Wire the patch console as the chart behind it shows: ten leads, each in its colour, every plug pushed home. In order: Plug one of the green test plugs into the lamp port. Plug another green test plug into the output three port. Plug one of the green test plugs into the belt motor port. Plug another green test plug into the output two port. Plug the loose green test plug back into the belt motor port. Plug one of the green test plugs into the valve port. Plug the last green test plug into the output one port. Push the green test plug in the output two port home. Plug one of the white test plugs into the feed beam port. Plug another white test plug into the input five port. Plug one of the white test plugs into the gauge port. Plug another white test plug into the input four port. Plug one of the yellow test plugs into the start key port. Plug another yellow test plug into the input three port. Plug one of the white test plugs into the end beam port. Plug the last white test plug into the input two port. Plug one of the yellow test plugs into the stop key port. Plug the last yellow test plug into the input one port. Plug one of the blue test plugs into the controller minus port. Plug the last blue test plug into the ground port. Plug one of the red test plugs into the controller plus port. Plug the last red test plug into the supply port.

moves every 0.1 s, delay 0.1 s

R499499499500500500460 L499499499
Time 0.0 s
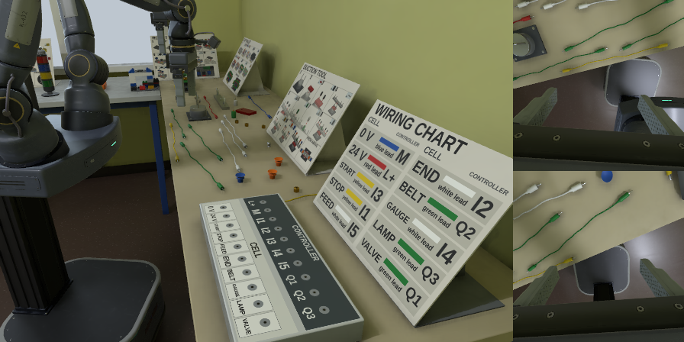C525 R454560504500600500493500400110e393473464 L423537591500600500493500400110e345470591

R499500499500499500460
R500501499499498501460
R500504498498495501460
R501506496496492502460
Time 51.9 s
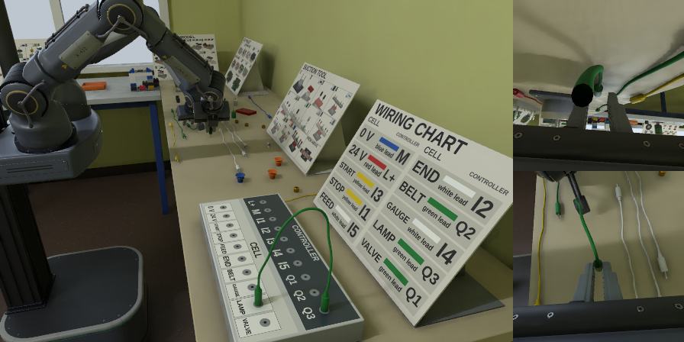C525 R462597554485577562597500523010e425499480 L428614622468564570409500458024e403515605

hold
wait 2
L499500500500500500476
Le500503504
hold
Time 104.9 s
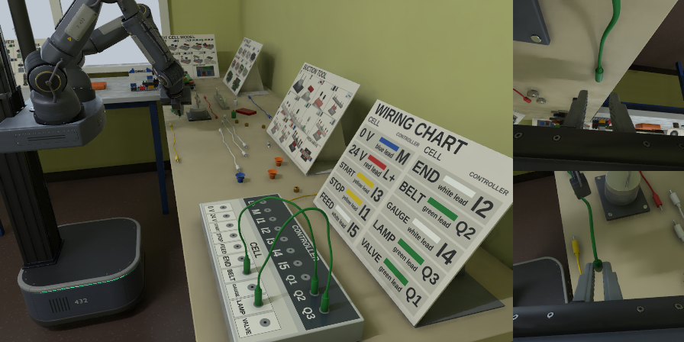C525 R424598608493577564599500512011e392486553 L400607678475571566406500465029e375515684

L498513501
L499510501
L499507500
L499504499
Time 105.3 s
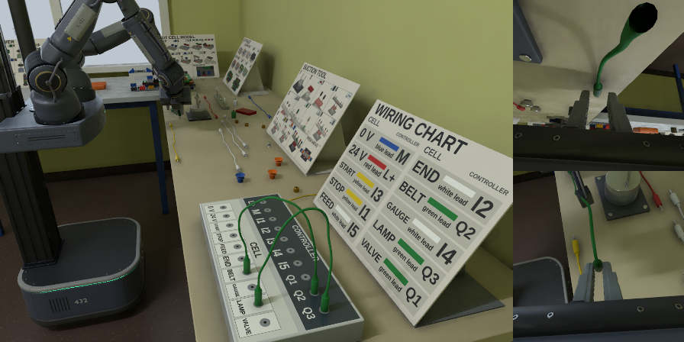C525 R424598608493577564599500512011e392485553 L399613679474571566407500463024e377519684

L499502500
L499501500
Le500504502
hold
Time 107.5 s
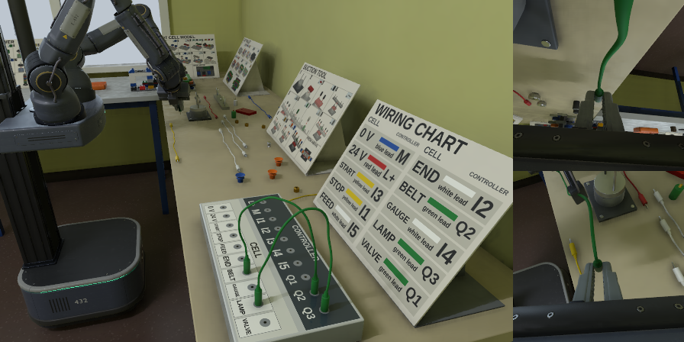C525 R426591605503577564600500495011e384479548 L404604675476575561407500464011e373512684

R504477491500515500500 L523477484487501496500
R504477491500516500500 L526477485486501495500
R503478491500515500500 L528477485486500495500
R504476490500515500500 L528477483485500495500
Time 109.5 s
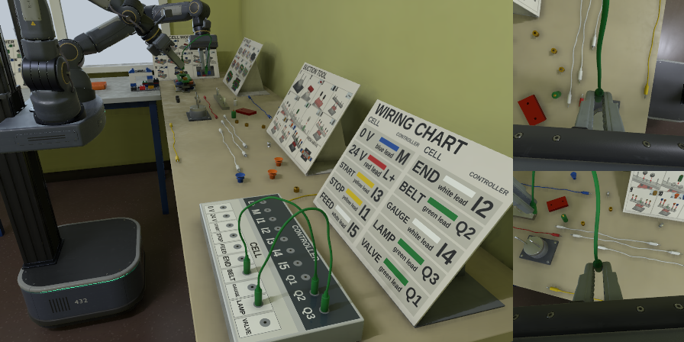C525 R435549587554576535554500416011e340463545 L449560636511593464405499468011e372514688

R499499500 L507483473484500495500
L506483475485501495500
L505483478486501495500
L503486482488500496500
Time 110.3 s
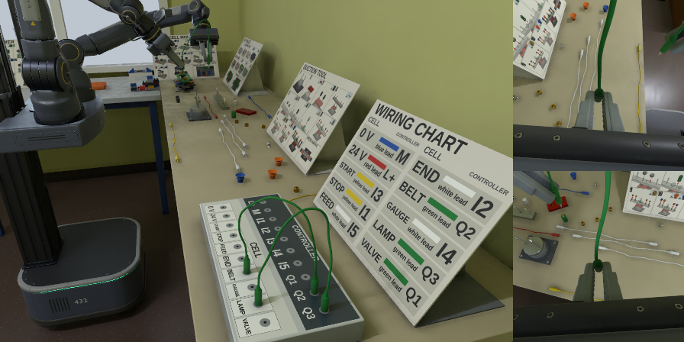C525 R435549587554576535555500416011e340463545 L454549619521572434405500469011e372520691

hold
hold
hold
B500498500
B500493500
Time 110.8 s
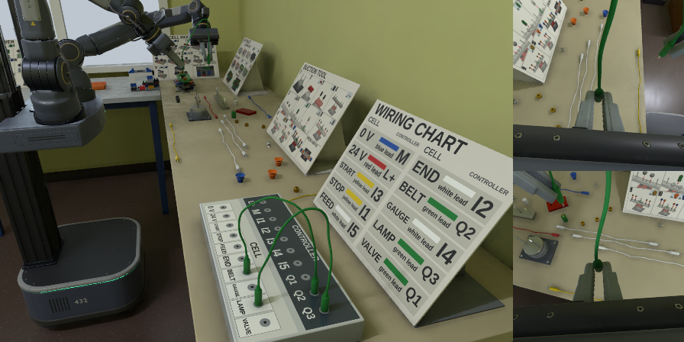C525 R435549587554576535555500416011e340463544 L454549618522571433405500469011e373521691

B500488500
B500483500
B500478500
B500472500
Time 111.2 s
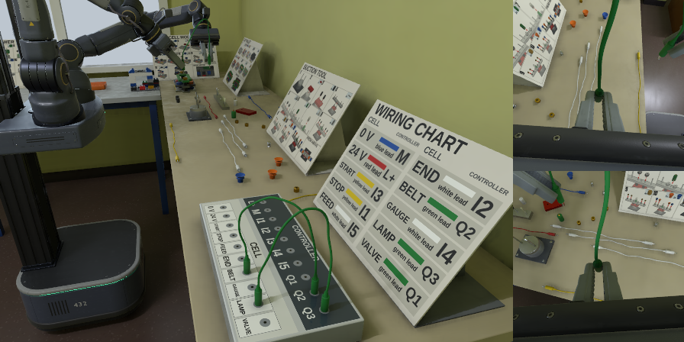C525 R437549580554576535555500416011e342463538 L456549612522571433405500469011e374521685

B500468500
B500463500
B500458500
B501455500
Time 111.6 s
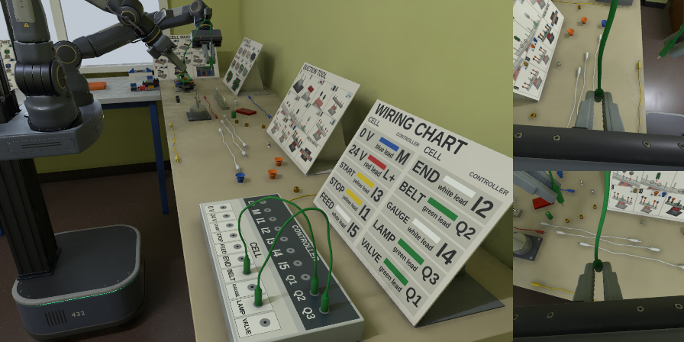C525 R441549566554576535555500416011e346463524 L460549597522571433405500469011e378521670

B501450500
B500446500
B500443500
B500440500
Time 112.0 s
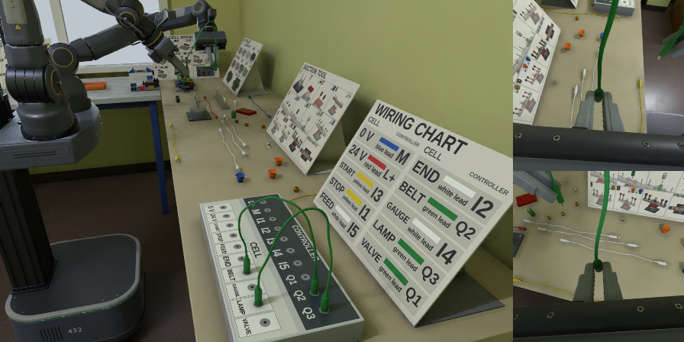C525 R446549548554576535555500416011e350463508 L466549579522571433405500469011e383521655

B500436500
B500432500
B501429500
B501428500
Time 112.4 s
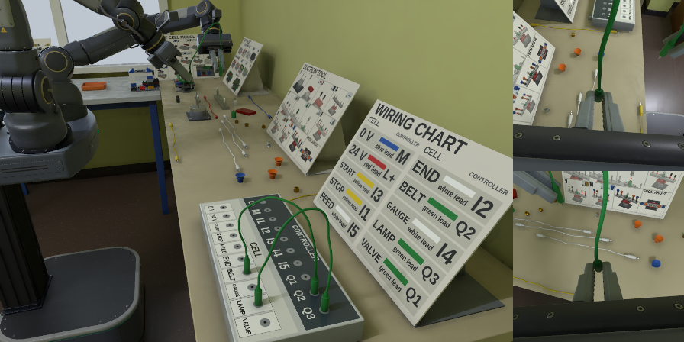C525 R455549518554576535555500416011e359463476 L474549549522571433405500469011e392521623

B500425501
B500425500
B500422500
L500499498 B501423500
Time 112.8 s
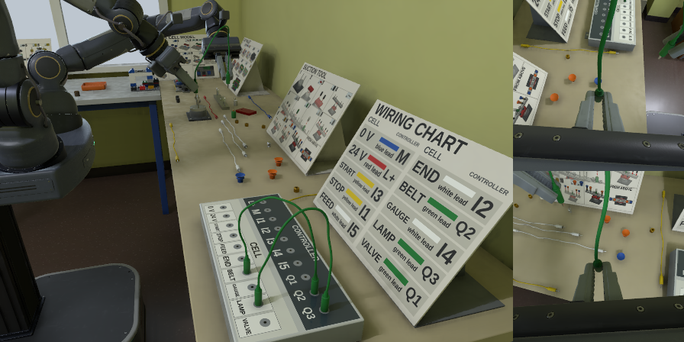C525 R462549492554576536555500416011e366463453 L481549523522571433405500469011e398521600

B501420500
B500422500
B500421500
B500421500
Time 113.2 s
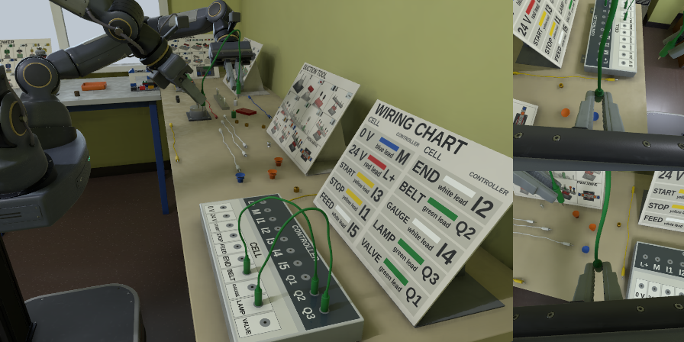C525 R472549457554576535555500416011e377463415 L492549488522571433405500469011e410521561

B501422500
B501423500
B500425500
B500427500
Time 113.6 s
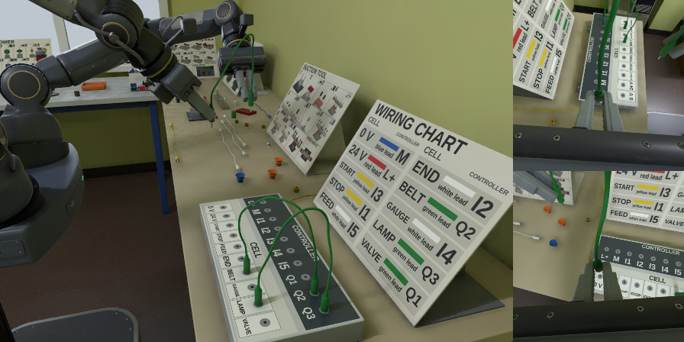C525 R480549430554576536555500416011e384463391 L500549461522571433405500469011e417521538

B500430501
B501432500
B500434500
B500437500
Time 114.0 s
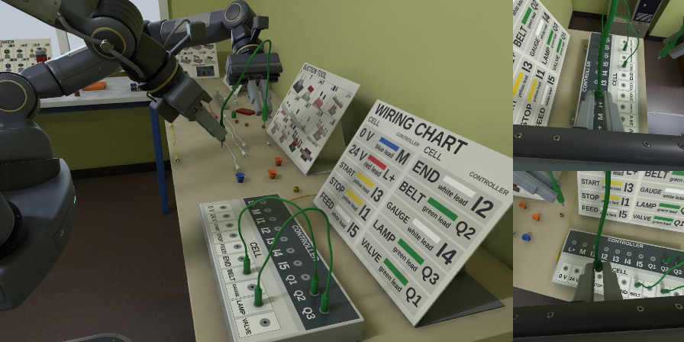C525 R488549402554576536555500416011e392463363 L508549433522571433405500469011e424521509

B500440500
B501444500
B501447500
B500451500
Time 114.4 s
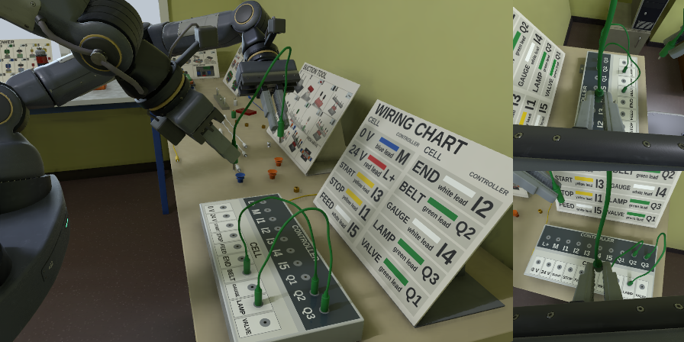C525 R496549376554576536555500416011e400463333 L515549407522571433405500469011e433521480

B500456500
B500461500
B500465500
B500469500
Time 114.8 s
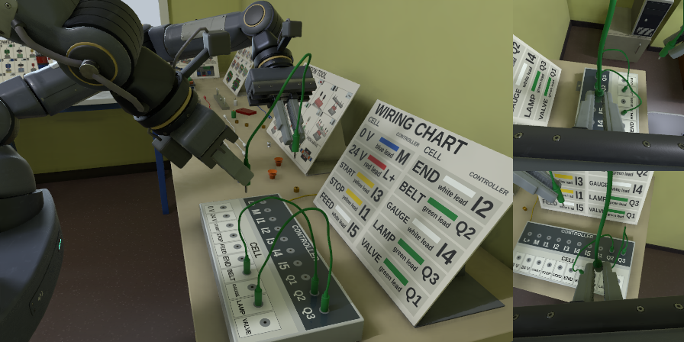C525 R500549361554576536555500416011e404463321 L519549392522571433405500469011e437521467

B500474500
B500479500
B500485500
B500490500
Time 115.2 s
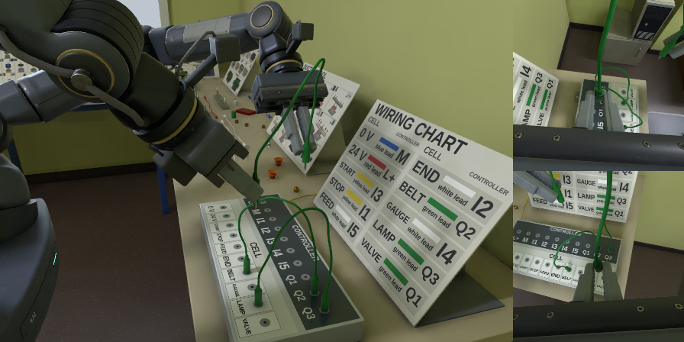C525 R503549351554576536555500416011e407463310 L522549382522571433405500469011e440521456

B500495500
hold
hold
hold
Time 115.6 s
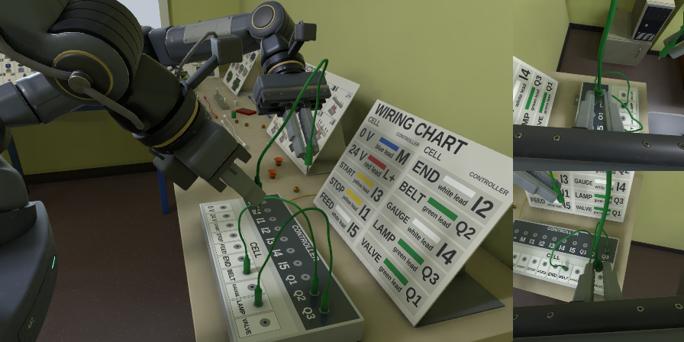C525 R503549350554576536555500416011e408463307 L523549381522571433405500469011e440521454

hold
R497502500 L499502501
R495506501 L498505504
R492514501 L498512507
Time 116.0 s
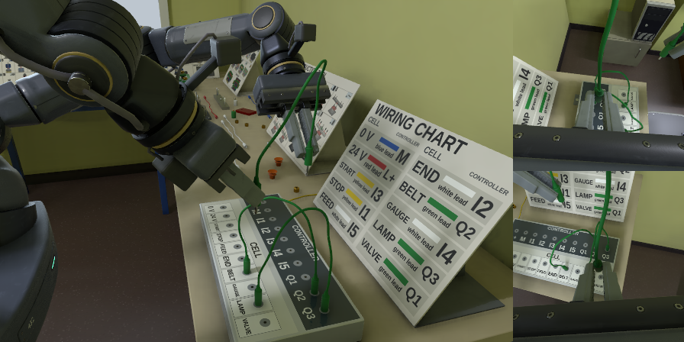C525 R502551350554576536555500416011e408463307 L522550382522571433405500469011e440521454

R491521502 L497518508
R492527502 L498524508500501500500
R494530502 L498526507
R496530501 L498528505
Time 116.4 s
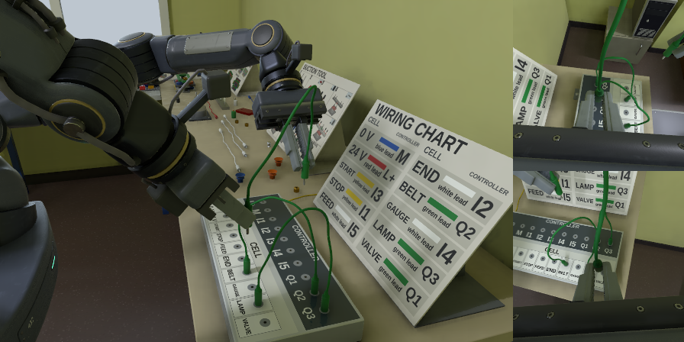C525 R500560351554576535555500416011e412464306 L522558385521571433405500470011e439524457

R497528500 L498528502
R498526499 L499526500
R499526499 L499523499
R499527500 L499523499e502517503
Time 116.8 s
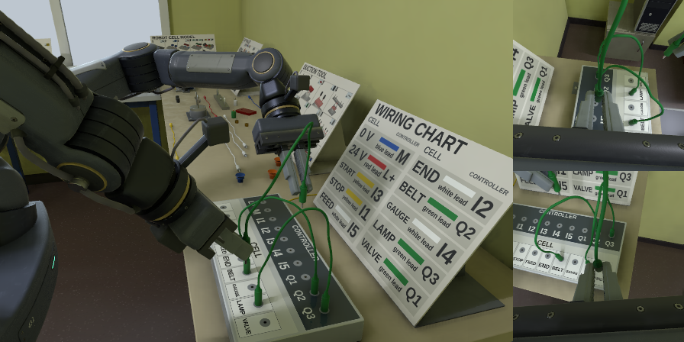C525 R499573351554576535555500416011e428467301 L522570385521571433405500470011e439531460

R500528501 L499526499
R501529502 L498529498
R506528502 L498529495
R510526503 L500526492
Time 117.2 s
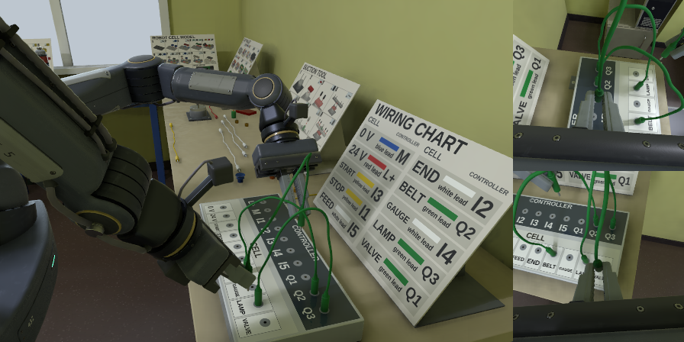C525 R501585351554576535555500416011e443473299 L522582384521571433405500470011e440537461

R511522503 L501523489
R510520502 L501521487
R506516501 L501518488
R502511500 L501516491
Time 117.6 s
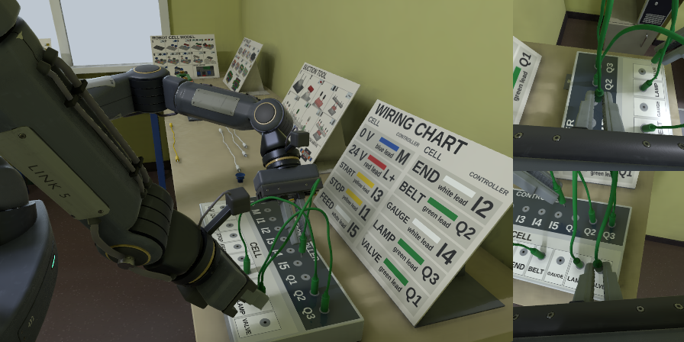C525 R505594353554576536555500416011e454480300 L522591380521571433405500470011e442542458

R500506500500501500500 L500513494
R500503500 L500509496
L500505499
L500503500
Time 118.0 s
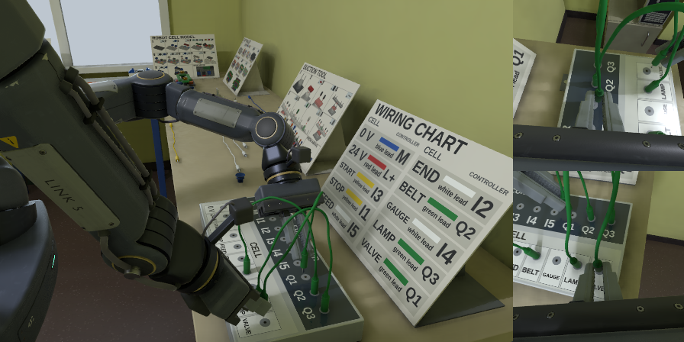C525 R505596353554576535554500416011e456482301 L523596378521571433405500470011e444544457

L500501501
hold
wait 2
R499500500
R499501500 L500500501
